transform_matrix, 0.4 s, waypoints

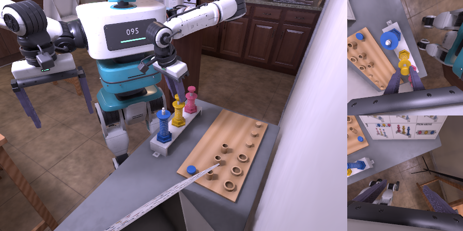R 393 -299 247, 0 0 -100, 0 -100 0, 128. L 363 85 177, -8 30 -95, -97 -25 0, 30. Base. Camera 960 -245 626, -69 36 -62, 46 89 0
right matrix: 1.000 -0.002 0.000 0.393 -0.002 -1.000 0.000 -0.299 0.000 0.000 -1.000 0.247; gripper: 0.128
left matrix: 0.240 -0.968 -0.077 0.363 -0.919 -0.252 0.302 0.085 -0.312 -0.001 -0.950 0.177; gripper: 0.030
base: 0.000 0.000 0.000

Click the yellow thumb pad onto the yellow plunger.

right matrix: 1.000 -0.001 0.001 0.393 -0.001 -1.000 0.000 -0.299 0.001 0.000 -1.000 0.247
left matrix: 0.240 -0.968 -0.076 0.363 -0.919 -0.252 0.303 0.085 -0.313 -0.003 -0.950 0.176; gripper: 0.042
